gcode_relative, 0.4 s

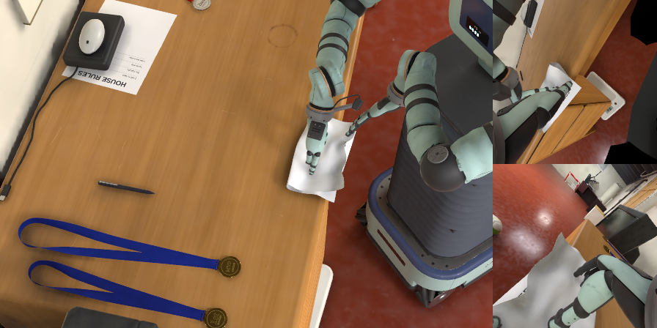R 443 -113 766, -1 0 -100, 80 61 0, 52, tips 13 -8 104, 12 77 106, 5 37 63. L 275 -67 790, -1 44 -90, -76 58 29, 25, tips 47 -87 63, 23 -120 81, 4 -129 85. Camera 953 576 2253, -21 -45 -87, -85 52 -6

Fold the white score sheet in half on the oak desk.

T1 G91 G1 X0.0 Y0.0 Z0.0 A0.0 B0.0 C0.0 S51.6
T1 M100 (index) 1.0 0.6 -0.3
T2 G91 G1 X-5.5 Y2.6 Z-21.6
